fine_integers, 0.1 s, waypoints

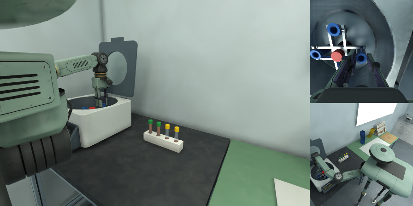R 739 279 136, -1 0 -100, 98 -20 -1, 30. Base. Camera 68 -323 385, 89 36 -27, 38 -92 2
73863,27870,13625,-24297,-19868,67,2966,0,0,0

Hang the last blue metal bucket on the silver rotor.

73794,27993,13025,-24288,-19883,68,0,2,-13,-2
